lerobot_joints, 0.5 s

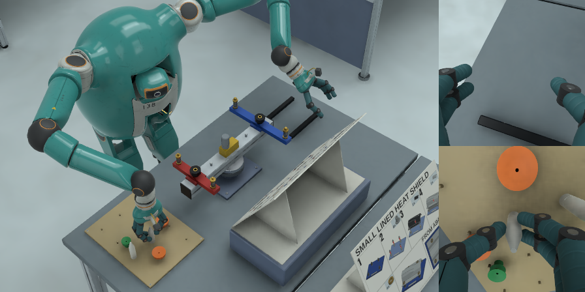R joints 97 72 -97 88 -78 70 -45, 517 -335 45, 1 0 -100, -21 -98 0, 12, tips 0 -15 146, 12 14 147, -12 15 147. L joints 67 92 -69 119 -143 59 -3, 541 429 100, 70 26 -67, 35 -94 -1, 90, tips 0 54 146, 12 -53 147, -12 -53 146. Torso joints 470. Base. Camera 1474 -882 1560, -52 45 -73, 68 74 -3
{"right_j1.pos": 96.9, "right_j2.pos": 72.2, "right_j3.pos": -96.6, "right_j4.pos": 88.2, "right_j5.pos": -78.0, "right_j6.pos": 69.7, "right_j7.pos": -44.7, "right_grip.pos": 10, "right_thumb_x.pos": 0.0, "right_thumb_y.pos": -15.0, "right_thumb_z.pos": 146.1, "right_index_x.pos": 11.5, "right_index_y.pos": 14.2, "right_index_z.pos": 147.0, "right_middle_x.pos": -11.5, "right_middle_y.pos": 14.8, "right_middle_z.pos": 147.0, "left_j1.pos": 67.2, "left_j2.pos": 92.2, "left_j3.pos": -69.2, "left_j4.pos": 118.6, "left_j5.pos": -142.6, "left_j6.pos": 58.8, "left_j7.pos": -3.4, "left_grip.pos": 71, "left_thumb_x.pos": 0.0, "left_thumb_y.pos": 54.2, "left_thumb_z.pos": 145.7, "left_index_x.pos": 11.5, "left_index_y.pos": -52.8, "left_index_z.pos": 146.6, "left_middle_x.pos": -11.5, "left_middle_y.pos": -52.7, "left_middle_z.pos": 146.4, "t1.pos": 469.6, "forward.pos": 0.0, "left.pos": 0.0, "turn_left.pos": 0.0}

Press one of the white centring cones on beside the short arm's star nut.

{"right_j1.pos": 96.9, "right_j2.pos": 72.2, "right_j3.pos": -96.6, "right_j4.pos": 88.2, "right_j5.pos": -78.0, "right_j6.pos": 69.7, "right_j7.pos": -44.7, "right_grip.pos": 0, "right_thumb_x.pos": 0.0, "right_thumb_y.pos": 9.2, "right_thumb_z.pos": 134.5, "right_index_x.pos": 11.5, "right_index_y.pos": -4.3, "right_index_z.pos": 140.4, "right_middle_x.pos": -11.5, "right_middle_y.pos": -3.4, "right_middle_z.pos": 139.4, "left_j1.pos": 67.2, "left_j2.pos": 92.2, "left_j3.pos": -69.2, "left_j4.pos": 118.6, "left_j5.pos": -142.6, "left_j6.pos": 58.8, "left_j7.pos": -3.4, "left_grip.pos": 71, "left_thumb_x.pos": 0.0, "left_thumb_y.pos": 54.5, "left_thumb_z.pos": 145.7, "left_index_x.pos": 11.5, "left_index_y.pos": -53.2, "left_index_z.pos": 146.5, "left_middle_x.pos": -11.5, "left_middle_y.pos": -52.5, "left_middle_z.pos": 147.0, "t1.pos": 469.6, "forward.pos": 0.0, "left.pos": -0.1, "turn_left.pos": 0.0}
